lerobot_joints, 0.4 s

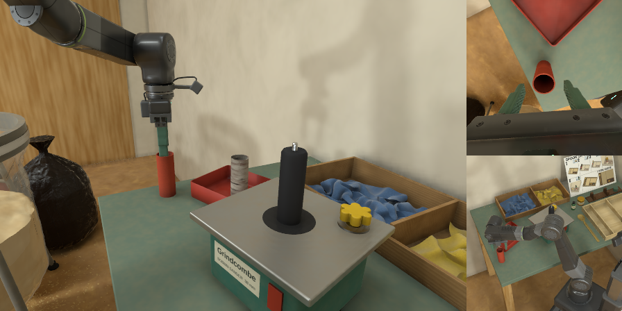R joints -23 32 72 0 77 -113, 567 144 133, 0 0 -100, -70 -72 0, 67. Torso joints 337. Camera 84 -404 377, 77 54 -35, 58 -82 1
{"j1.pos": -23.0, "j2.pos": 31.8, "j3.pos": 71.7, "j4.pos": -0.1, "j5.pos": 76.6, "j6.pos": -112.9, "grip.pos": 61, "t1.pos": 337.4}

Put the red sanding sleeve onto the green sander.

{"j1.pos": -22.8, "j2.pos": 32.4, "j3.pos": 72.3, "j4.pos": 0.0, "j5.pos": 75.4, "j6.pos": -113.1, "grip.pos": 61, "t1.pos": 337.4}
